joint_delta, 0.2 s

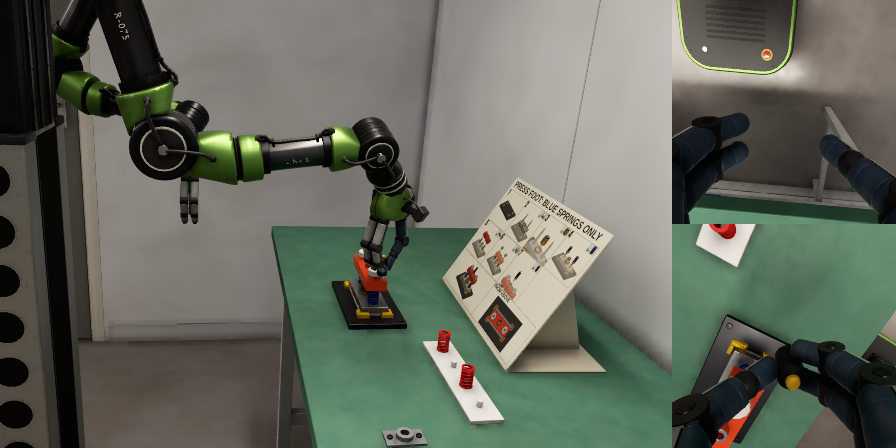R joints -4 9 88 19 -66 146, 568 -156 954, -5 -5 -100, -82 -57 7, 8, tips 0 -12 145, 12 13 147, -12 13 146. L joints -22 -42 124 -35 -96 -68, 183 241 922, 0 -5 -100, 1 100 -5, 50, tips 0 34 145, 12 -33 147, -12 -33 147. Torso joints 798. Base. Camera 296 -1201 1366, 16 94 -30, 99 -14 7

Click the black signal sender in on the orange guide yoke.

R406530483469508565492t500515493i500487496m500488496 L501500500500501500500t500500500i500500500m500500500 B500500500
